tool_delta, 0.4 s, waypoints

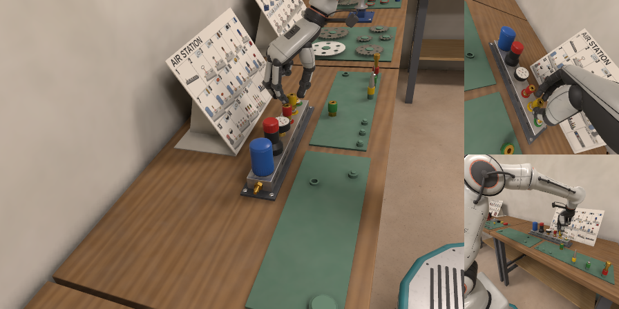R 99 505 955, 0 100 2, -97 1 -26, 28, tips 22 42 176, 34 91 178, 8 91 178, -14 57 94, -30 56 84. Base. Camera 598, -8 58 81, 99 13 0

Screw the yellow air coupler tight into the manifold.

R499500500500502489488t499505500i500491500m500492500r500500499l500500500 B500500500
